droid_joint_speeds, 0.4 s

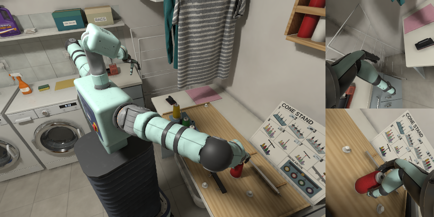R joints 58 97 -95 107 46 -26 80, 411 -481 102, 0 0 -100, 99 -15 0, 60, tips 13 3 105, 20 76 106, 5 76 106. L joints 49 117 -55 127 88 -59 79, 382 441 290, 0 0 -100, -94 -34 0, 81, tips 13 10 103, 18 -89 104, 3 -90 105. Torso joints 362. Base. Camera -172 -702 861, 45 66 -60, 80 -60 -6

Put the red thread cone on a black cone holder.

[-0.03, -0.02, 0.01, -0.02, -0.04, 0.01, 0.03, 0.24, 0.000, 0.000, 0.000, 0.000, 0.000, 0.000, 0.000, 0.000, 0.000, 0.00, 0.00, 0.00, 0.00, 0.00, 0.00, 0.00, 0.00, 0.000, 0.000, 0.000, 0.000, 0.000, 0.000, 0.000, 0.000, 0.000, 0.000, 0.000, 0.000, 0.000]
